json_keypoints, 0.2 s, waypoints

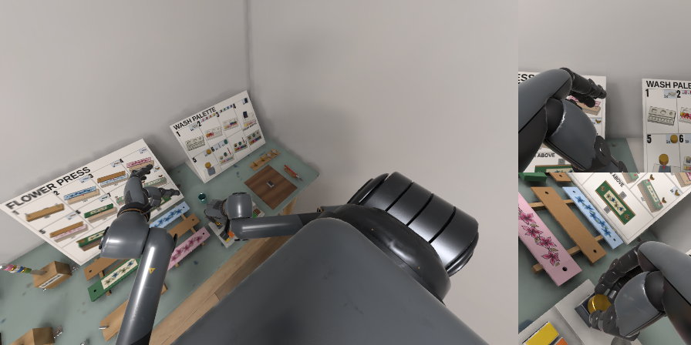R 425 -96 862, 1 1 -100, 91 41 1, 18, tips 16 29 124, 25 64 125, 6 63 125, -13 40 58. L 548 -8 1073, 42 -64 -65, -91 -29 -30, 96, tips 17 13 122, 29 -106 123, 6 -107 125, -18 -107 121. Base. Camera 108 -47 1535, 48 -38 -79, -62 -78 0
{"right": {"points": [423.7, -97.3, 982.1, 407.1, -103.8, 861.8, 442.1, -88.0, 862.3], "thumb": [15.9, 28.6, 123.5], "index": [25.0, 64.0, 125.0], "middle": [5.6, 63.0, 124.9], "ring": [-13.3, 40.4, 58.0]}, "left": {"points": [498.1, 68.8, 1150.7, 495.5, -24.6, 1055.6, 600.9, 8.8, 1090.6], "thumb": [16.8, 12.6, 122.0], "index": [29.1, -106.0, 123.5], "middle": [5.6, -106.9, 124.6], "ring": [-18.0, -107.0, 121.0]}, "base": [0.0, 0.0, 0.000]}

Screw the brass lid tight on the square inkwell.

{"right": {"points": [421.2, -95.3, 980.0, 411.6, -94.9, 859.8, 435.0, -95.6, 860.2], "thumb": [18.5, 48.2, 117.6], "index": [24.1, 53.4, 121.8], "middle": [5.6, 52.3, 120.7], "ring": [-13.3, 41.2, 57.5]}, "left": {"points": [497.9, 69.1, 1149.8, 495.4, -24.3, 1054.7, 600.8, 9.2, 1089.8]}, "base": [0.7, -0.1, 0.000]}
